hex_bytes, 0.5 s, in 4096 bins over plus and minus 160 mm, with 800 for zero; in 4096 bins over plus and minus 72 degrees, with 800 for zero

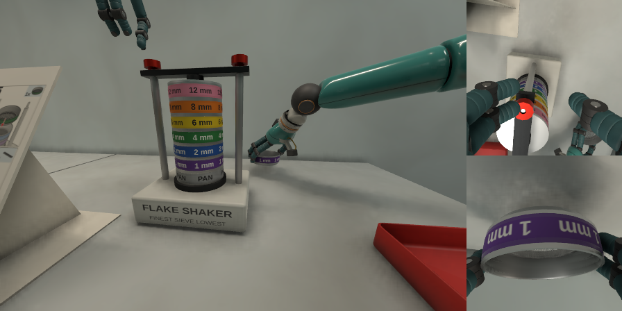R 114 140 538, -26 74 62, -92 -1 -38, 92, tips 0 -57 146, 12 53 147, -12 52 147. L -204 -158 365, 2 100 1, 5 -1 100, 44, tips 0 31 146, 12 -30 146, -12 -30 146. Base. Head -16 14. Camera 200, 0 25 97, 100 0 0

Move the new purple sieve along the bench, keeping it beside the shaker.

800800800800800800625800800800800800800800800800800800800800800800A5580080080080080080080080080065CB39714800800
